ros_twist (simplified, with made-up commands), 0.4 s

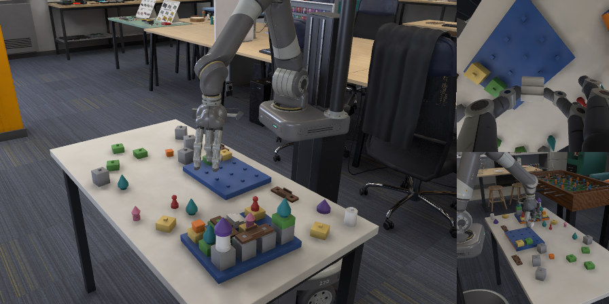R 467 224 114, 0 0 -100, 51 86 0, 38, tips 0 -33 175, 30 96 176, 0 29 178, -30 94 176. Base. Camera 854 1399 684, -32 -85 -42, -94 35 0

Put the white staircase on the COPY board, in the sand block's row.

twist: {linear: {x: -0.115, y: -0.014, z: -0.001}, angular: {x: 0.01, y: -0.01, z: -0.86}}
gripper: {position: 0.024}
thumb: {thumb_x: 0.000, thumb_y: 0.000, thumb_z: 0.000}
index: {index_x: 0.000, index_y: 0.000, index_z: 0.000}
middle: {middle_x: 0.000, middle_y: 0.000, middle_z: 0.000}
ring: {ring_x: 0.000, ring_y: 0.000, ring_z: 0.000}
cmd_vel: {linear: {x: 0.000, y: 0.000}, angular: {z: 0.000}}
